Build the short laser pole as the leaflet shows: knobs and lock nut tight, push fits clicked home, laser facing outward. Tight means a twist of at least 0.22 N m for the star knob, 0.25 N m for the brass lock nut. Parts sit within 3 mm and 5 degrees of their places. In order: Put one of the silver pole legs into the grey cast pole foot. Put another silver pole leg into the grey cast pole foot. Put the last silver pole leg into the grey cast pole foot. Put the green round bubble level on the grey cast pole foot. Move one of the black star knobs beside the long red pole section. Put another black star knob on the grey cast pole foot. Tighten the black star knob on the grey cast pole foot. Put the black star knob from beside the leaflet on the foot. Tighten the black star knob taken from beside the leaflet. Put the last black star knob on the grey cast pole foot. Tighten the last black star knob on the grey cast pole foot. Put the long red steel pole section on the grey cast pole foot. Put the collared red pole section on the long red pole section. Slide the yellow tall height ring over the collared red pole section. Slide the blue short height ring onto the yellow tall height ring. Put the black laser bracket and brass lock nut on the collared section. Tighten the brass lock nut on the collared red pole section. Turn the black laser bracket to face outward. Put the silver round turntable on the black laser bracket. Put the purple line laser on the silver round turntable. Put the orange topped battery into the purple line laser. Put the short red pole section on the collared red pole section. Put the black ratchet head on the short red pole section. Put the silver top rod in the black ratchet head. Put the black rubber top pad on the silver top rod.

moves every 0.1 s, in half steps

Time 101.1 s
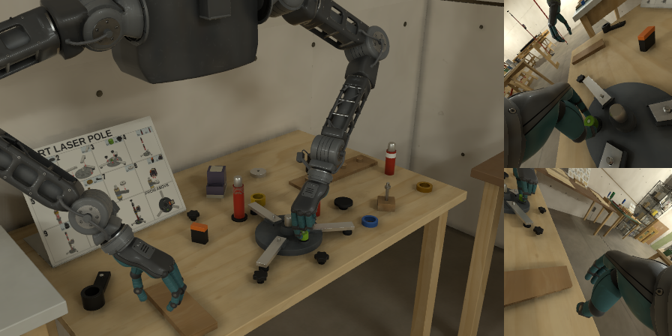C526 R449670469500600500599500484048t515515624i521578626m504578625r488579621e358562478 L529689557504600502557496582009t515469624i515435625m506455563r490457556e578587638

L497506499
L499506498
L500506500
L501506502
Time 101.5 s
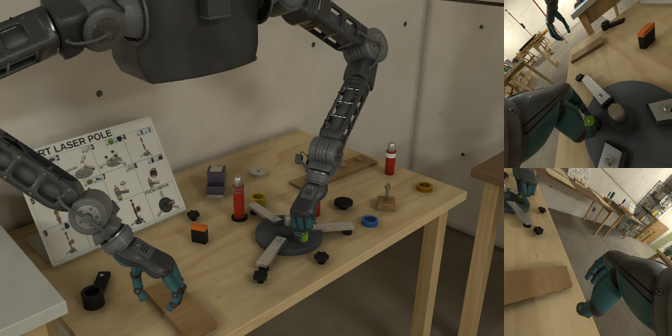C526 R449670469500600500599500484048t515515624i521578626m504578625r488579621e358562478 L528690557505600502557495582009t515469624i515435625m506455563r490457556e578588638

L500506500
L500508500
L500508500
L500500500
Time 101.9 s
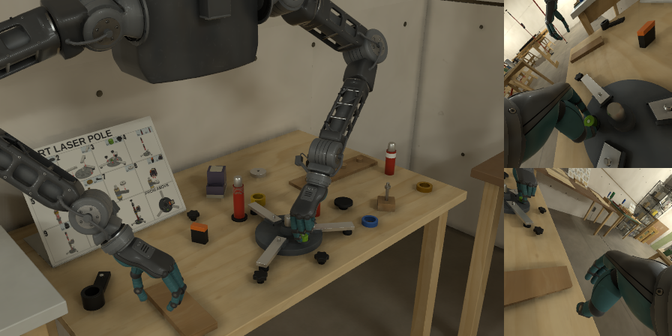C526 R449670469500600500599500484048t515515624i521578626m504578625r488579621e358562478 L528691557505600502557496582009t515470624i515435625m506455563r490457556e577589638

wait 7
L499500503
hold
L501498502
hold
L500500500
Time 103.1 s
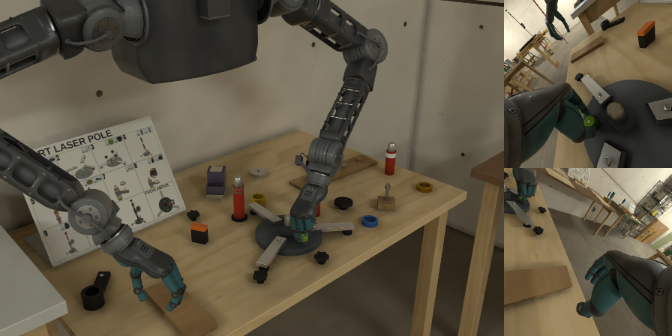C526 R449670469500600500599500484048t515515624i521578626m504578625r488579621e358562478 L528691557505600502557496582009t515470624i515435625m506455563r490457556e578589638

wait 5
L501500502t501488497i502510498
Lt500495499i500504499
Lt500501500i500499500
Lt500503500i500498500
Lt500505500i500496500
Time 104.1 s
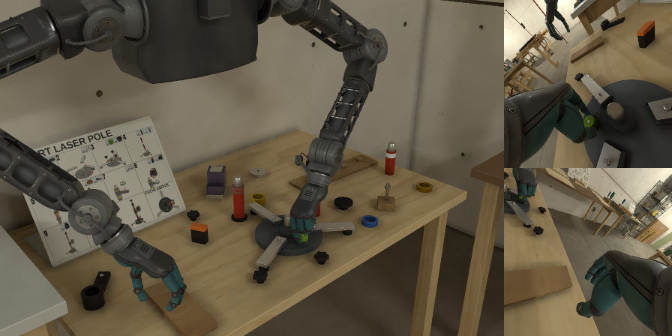C526 R449670469500600500599500484048t515515624i521578626m504578625r488579621e358562478 L528691557505600502557496582013t515472624i515432625m506455563r490457556e578589638

Lt500513500i500489500m500501504r500501504
Lt500511500i500489500m500501507r500501505
Li500494500m500501507r500501505
Lm500500506r500501505
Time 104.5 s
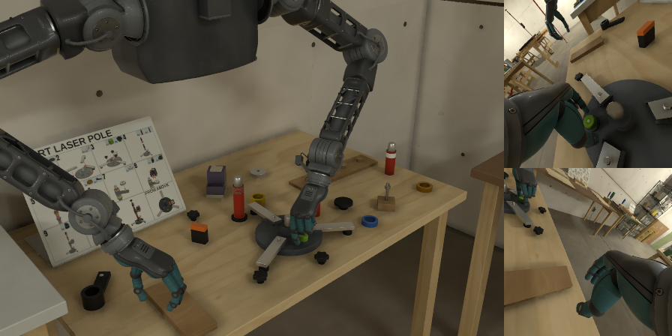C526 R449670469500600500599500484048t515515624i521578626m504578625r488579621e358562478 L529691557505600502557495582028t515483624i515422625m506457570r490459561e578589638

Lm500500504r500501505
Lm500500503
hold
hold
L499484498
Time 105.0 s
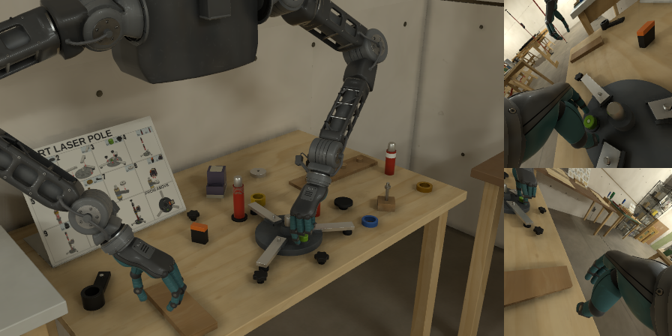C526 R449670469500600500599500484048t515515624i521578626m504578625r488579621e358562478 L529691557505600502557495582029t515484624i515422625m506457574r490459566e578589638

L501468494500504500500
L510460482500512500500
L517460471501522502500
L523472457500530504500
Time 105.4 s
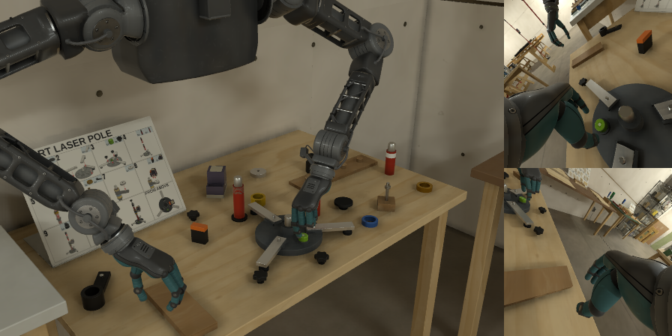C526 R449670469500600500599500484048t515515624i521578626m504578625r488579621e358562478 L530683553505600501564496577029t515484624i515422625m506457574r490459566e582584635

L526488451500536504500
L528500450500538504500
L527504453500536504500
L523514462500536504500
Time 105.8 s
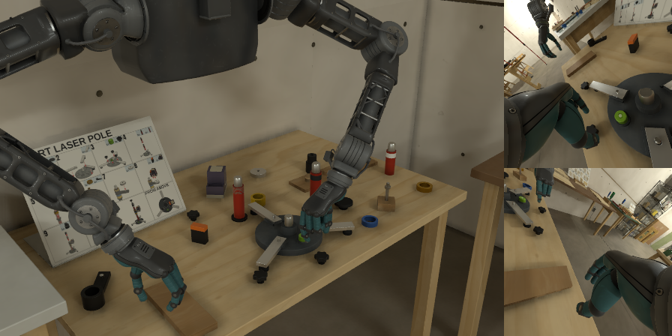C526 R449670469500600500599500484048t515515624i521578626m504578625r488579621e358562478 L536682543502600501582498557029t515484624i515423625m506457574r490459566e587582621

L515524472500536504500
L507526481499530503500
L504522491498520501500
L502512496500510500500
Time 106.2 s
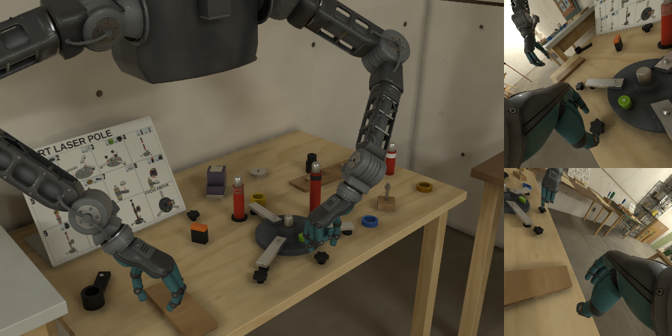C526 R449670469500600500599500484048t515515624i521578626m504578625r488579621e358562478 L538687538500600500593500537029t515484624i515422625m506457574r490459566e586586612

hold
hold
hold
hold
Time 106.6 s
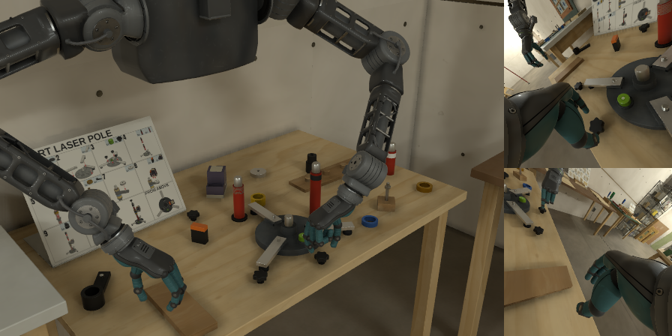C526 R449670469500600500599500484048t515515624i521578626m504578625r488579621e358562478 L539688538500600500593500536029t515484624i515422625m506457574r490459566e586587612

L500516500
L500530500
L497536499
L499532498
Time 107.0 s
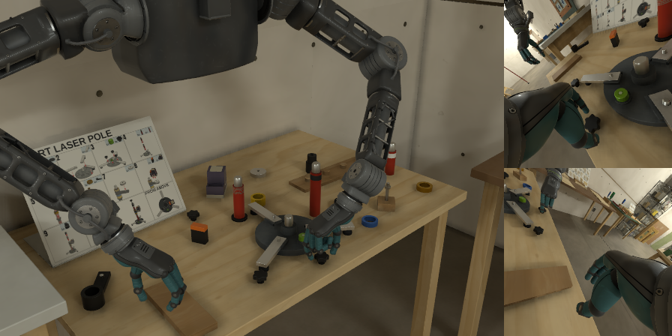C526 R449670469500600500599500484048t515515624i521578626m504578625r488579621e358562478 L538694538500600500593500536029t515484624i515422625m506457574r490459566e584590610

L500520500
L500506500
hold
hold
Lt500495500i500504500
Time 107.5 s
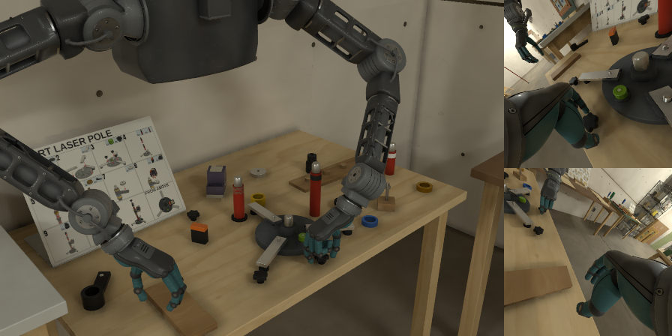C526 R449670469500600500599500484048t515515624i521578626m504578625r488579621e358562478 L538695538500600500593500536029t515483624i515423625m506457574r490459566e583591610

hold
Li500504500
Lt500496500i500504500
Li500504500
